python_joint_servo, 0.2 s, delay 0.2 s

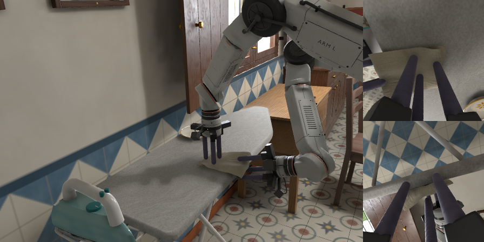R joints 94 -7 44 112 -116 -125 157, 543 69 882, 95 0 -30, -15 87 -48, 57. L joints 123 1 23 84 -14 -53 -39, 655 87 906, -1 -1 -100, 100 8 -1, 40. Torso joints 777. Camera 157 949 1411, 55 -76 -34, -82 -57 -7
right.servo_j([1.636, -0.123, 0.764, 1.951, -2.032, -2.181, 2.741])
right.gripper.move(0.057)
left.servo_j([2.139, 0.017, 0.397, 1.462, -0.239, -0.916, -0.685])
left.gripper.move(0.040)
torso.move(0.777)

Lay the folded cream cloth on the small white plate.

right.servo_j([1.643, -0.122, 0.770, 1.942, -2.039, -2.166, 2.722])
right.gripper.move(0.033)
left.servo_j([2.133, 0.007, 0.388, 1.477, -0.261, -0.872, -0.686])
torso.move(0.776)
